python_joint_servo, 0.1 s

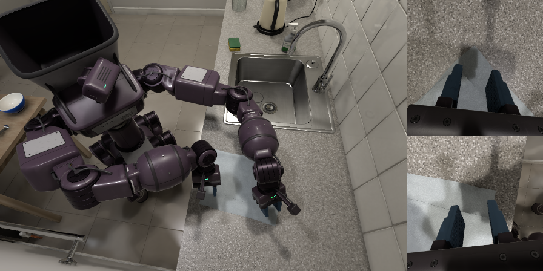R joints 135 23 -92 77 -94 87 -66, 717 135 982, 35 -21 -91, -52 -85 -1, 36. L joints 99 61 -51 73 73 -77 20, 894 269 984, 43 -10 -90, -23 -97 0, 37. Torso joints 113. Camera 937 12 1749, -46 28 -84, 59 81 -6
right.servo_j([2.352, 0.395, -1.604, 1.339, -1.645, 1.527, -1.148])
right.gripper.move(0.036)
left.servo_j([1.735, 1.059, -0.896, 1.278, 1.269, -1.336, 0.346])
left.gripper.move(0.037)
torso.move(0.113)

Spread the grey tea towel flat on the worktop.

right.servo_j([2.346, 0.400, -1.608, 1.346, -1.649, 1.522, -1.146])
left.servo_j([1.730, 1.055, -0.896, 1.278, 1.265, -1.328, 0.349])
